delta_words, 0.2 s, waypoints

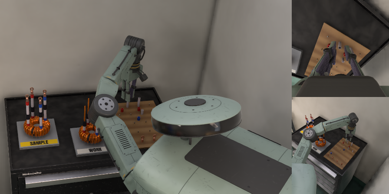R 46 1180 1740, -1 100 0, 70 0 72, 24. Base. Camera 1244, 6 56 83, 99 -10 0

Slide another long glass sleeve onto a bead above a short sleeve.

R down 22 near 1 tipaway 0 B500500500
